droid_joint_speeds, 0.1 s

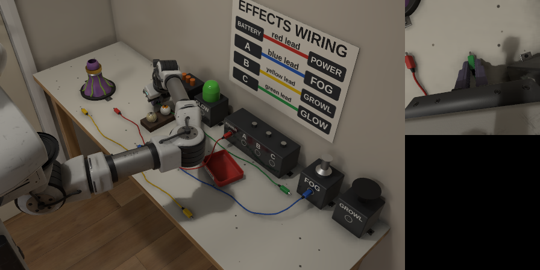R joints 22 88 -90 89 -83 61 -19, 773 326 17, 6 50 -87, 99 -11 0, 12. Torso joints 505. Base. Camera 130 -705 923, 48 57 -67, 76 -65 -1

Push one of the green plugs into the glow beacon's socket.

[0.00, 0.12, 0.11, -0.01, 0.11, 0.12, 0.02, 1.00, 0.000, 0.000, 0.000, 0.00]
